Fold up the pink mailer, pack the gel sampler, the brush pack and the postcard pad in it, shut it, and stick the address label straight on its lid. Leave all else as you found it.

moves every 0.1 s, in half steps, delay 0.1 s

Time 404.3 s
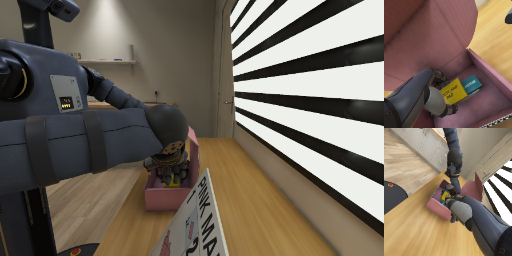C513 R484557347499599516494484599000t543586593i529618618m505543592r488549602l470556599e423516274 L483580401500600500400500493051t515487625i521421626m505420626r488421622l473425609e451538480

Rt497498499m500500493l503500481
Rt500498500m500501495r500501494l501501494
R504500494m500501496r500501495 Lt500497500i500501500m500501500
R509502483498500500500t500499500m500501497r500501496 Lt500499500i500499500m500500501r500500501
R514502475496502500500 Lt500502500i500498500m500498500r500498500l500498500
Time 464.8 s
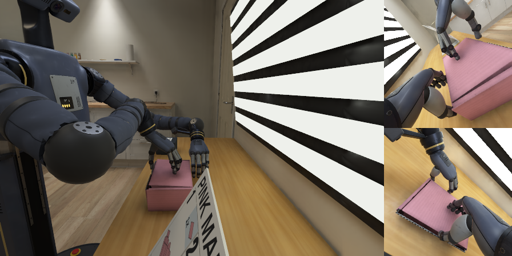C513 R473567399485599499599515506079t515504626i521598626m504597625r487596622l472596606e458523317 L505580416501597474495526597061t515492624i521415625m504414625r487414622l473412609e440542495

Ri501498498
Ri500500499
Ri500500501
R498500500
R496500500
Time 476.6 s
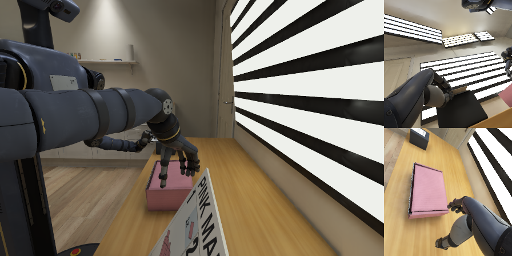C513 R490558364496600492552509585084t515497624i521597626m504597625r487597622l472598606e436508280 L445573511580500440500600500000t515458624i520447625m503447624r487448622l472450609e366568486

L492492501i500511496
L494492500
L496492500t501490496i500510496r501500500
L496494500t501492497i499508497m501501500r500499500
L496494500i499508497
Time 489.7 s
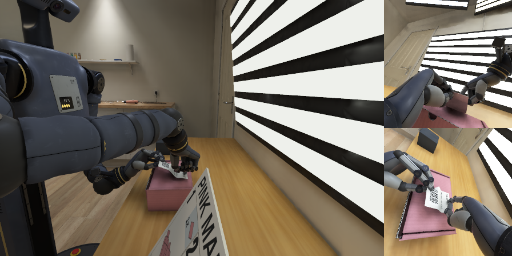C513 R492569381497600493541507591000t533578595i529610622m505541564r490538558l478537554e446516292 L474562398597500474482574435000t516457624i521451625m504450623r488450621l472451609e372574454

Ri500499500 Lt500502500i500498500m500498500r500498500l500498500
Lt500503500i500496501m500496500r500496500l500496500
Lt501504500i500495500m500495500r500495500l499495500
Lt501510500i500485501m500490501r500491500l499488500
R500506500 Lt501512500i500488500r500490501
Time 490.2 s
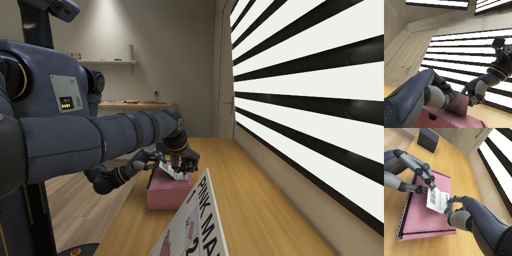C513 R492570381497600493541508591000t533578595i529610621m505541564r490538558l478537554e446516293 L474562398597500475483574435000t515461624i520447626m504446623r488446621l472447609e372574454

Lt501513500i500493499m500493501l500491501
Lt501510500i500499499m500497501l501494500
Lt501507500
Ll501498500
Ri499499500 Lt501502501
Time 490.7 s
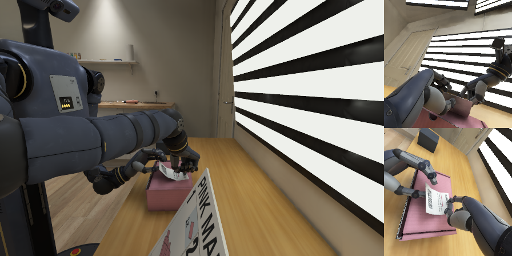C513 R492570381497600493541508591000t533578595i529610621m505541564r490538558l478537554e446516293 L474562398597500474483574435024t515476623i520436625m504437625r488436622l472434609e372574454

R498506498 L494500500t500500501
L486498501t500498501
R500506498 L480498501
Ri499498501 L476498502t501495500
Ri499497501 L474496502t502494500
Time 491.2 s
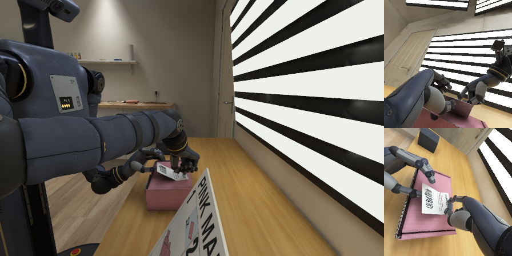C513 R492570381497600493541508591000t533578595i529610621m505541564r490538558l478537554e446516292 L472562398597500475483574435026t513477625i520436625m504437625r488436622l472434609e370574455

Ri498497502 L472496504t503494499
L472494504t503494499
L474494504
L476496504t501498500
Ri498498501 L478496504
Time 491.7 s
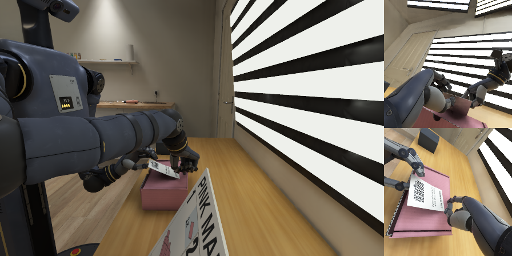C513 R492570381497600493541507591000t533578595i529610622m505541564r490538558l478537554e446516292 L464560399597500474482574435018t516470624i520436625m504437625r488436622l472434609e365573457

L480496503
L484496505t499500500e493498511
Ri498499500 L490498503t499501500
hold
hold
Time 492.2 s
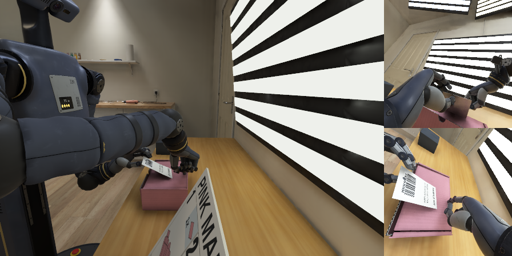C513 R492570381497600493541507591000t533578595i529610621m505541564r490538558l478537554e446516292 L459559400597500474482574435018t516470624i520436625m504437625r488436622l472434609e362572459

Ri499498501 Lt499501500
hold
R502506500 Lt499501500
hold
Ri498498500 L502502502
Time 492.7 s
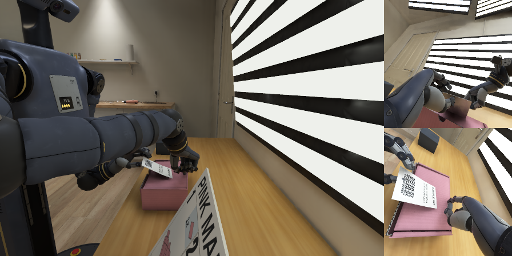C513 R492570381497600493541507591000t533578595i529610622m505541564r490538558l478537554e446516292 L459559400597500474483574435019t515471624i520436625m504437625r488436622l472434609e362572459

hold
hold
L502500500
Ri498497501 Lt500501500
R502504498 L502498500
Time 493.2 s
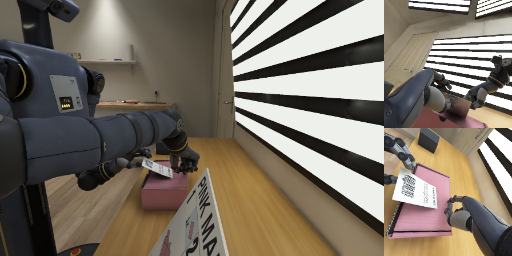C513 R492570381497600493541507591000t533578595i529610621m505541564r490538558l478537554e446516292 L459560400597500474483574435019t515471624i520436625m504437625r488436622l472434609e362572459

R502498498496504500500 L506496502500502500500
R500492498 L508496503500506500500
R498486500498504500500i499498501 L510496505500506500500t501500501
R498482500498506500500i501501500 L510494505500506500500
R496482500498506500500i502503500 L512494505500508498500
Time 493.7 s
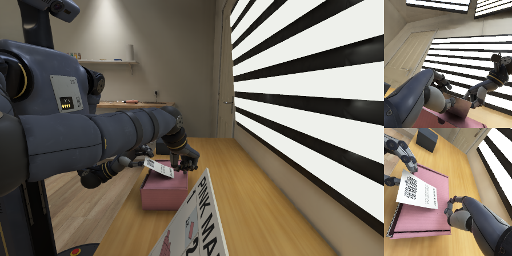C513 R492568380496600492543509590000t533578595i527607622m505541564r490538558l478537554e446515292 L461559401596500471480574435020t515472625i520436625m504437625r488436622l472434609e363572461

R496482502498504500500 L515498507502508498500t500499500
R496484504498504500500 L517500509502508500500
R492486505 L519500507500508500500
R488488505 L519500507500506500500
R488488505 L518500505500506500500t500499499
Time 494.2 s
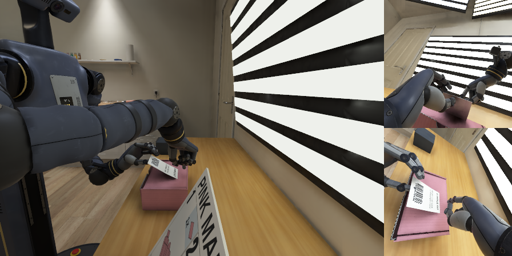C513 R490564381496599491547510588000t533578595i529610622m505541564r490538558l478537554e447513292 L466558402593500464476574438020t515472625i520436625m504437625r488436622l472434609e366573466

R486490505 L518500505500506500500
R486492505 L519502507500506500500
R486496507 L517504507500506500500
R488496507 L512502503
L506500502500502500500
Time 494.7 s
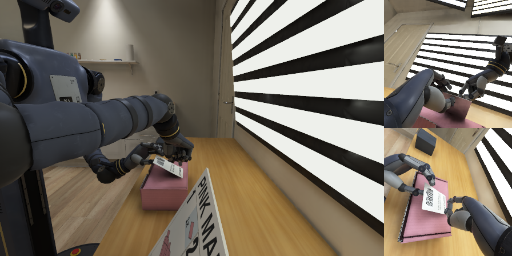C513 R487561383496599491547510588000t533578595i529610622m505541564r490538558l478537554e447513292 L470559403591500459473574439019t515471624i520436625m504437625r488436622l472434609e370573469

hold
Lt499501500
hold
hold
hold
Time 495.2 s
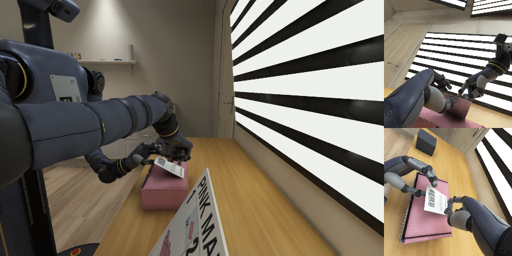C513 R486561383496599491546510588000t533578595i529610622m505541564r490538558l478537554e447513292 L471558403591500459473574439020t515471624i520436625m504437625r488436622l472434609e370573469

hold
L498500500
hold
L498500500
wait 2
R496500500 L500500500500500504500
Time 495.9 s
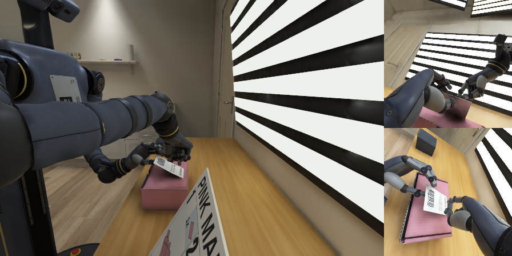C513 R486561383496599491546510588000t533578595i529610622m505541564r490538558l478537554e447513292 L471559403591500459473574439020t515471624i520436625m504437625r488436622l472434609e370573469

R494500500 L500500500500500506500
R490500501502500502500 L500502500501502508500t501500500
R488502501 L502502502501502510500t501500501
R488502501 L500504502501500512500
R488502503 L500506500501500512500
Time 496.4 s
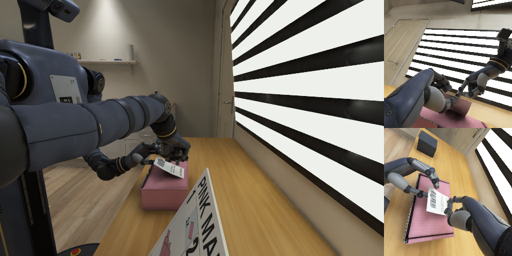C513 R484562383495600492546510588000t533578595i529610622m505541564r490538558l478537554e446513291 L471559404590507458466572440020t515472625i520436625m504437625r488436622l472434609e367573468

R488504503502498500500 L498506500499500512500t500499500
R488504501 L498508500499500512500e488496495
R490504501 L498508500501500512500
R490506501 L500508500501500512500
R488506503 L500508502499500512500
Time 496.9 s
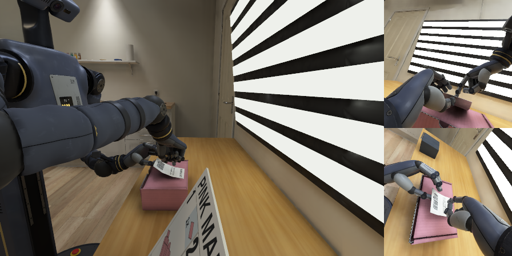C513 R481563384496600492546509589000t533578595i529610622m505541564r490538558l478537554e445514291 L470562403589517458459568440019t515471625i520436625m504437625r488436622l472434609e364572467

R490506501 L500508500499500510500t500500499
R490506501 L500508500501500510500e492498495
R490506501 L500508500501500510500t499500499e496500498
R492506501 L500508500501500510500e500500502
R494506502 L500506500499500508500e504500504
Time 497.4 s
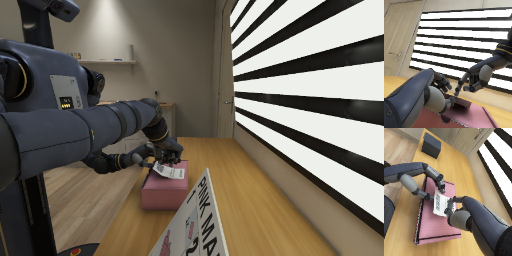C513 R478564384496600492546509589000t533578595i529610622m505541564r490538558l478537554e444515290 L470564403587525458452564440019t515471624i520436625m504437625r488436622l472434609e361571465

R496504502 L500504500
L500502500500500502500
Lt500500501
hold
hold
